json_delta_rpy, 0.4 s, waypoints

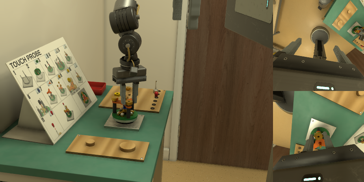R 420 -272 97, 0 0 -100, 97 22 0, 32. L 365 128 452, 0 0 -100, 0 -100 0, 110. Camera 638 967 592, -18 -92 -34, -98 18 3

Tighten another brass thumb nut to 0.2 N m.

{"right": {"position": {"x": -0.2, "y": 0.5, "z": -0.9}, "rotation": {"roll": 0.0, "pitch": 0.0, "yaw": 31.0}, "grip": 0.16}, "left": {"position": {"x": 0.0, "y": -0.4, "z": 0.2}, "rotation": {"roll": 0.0, "pitch": 0.0, "yaw": 0.3}}}
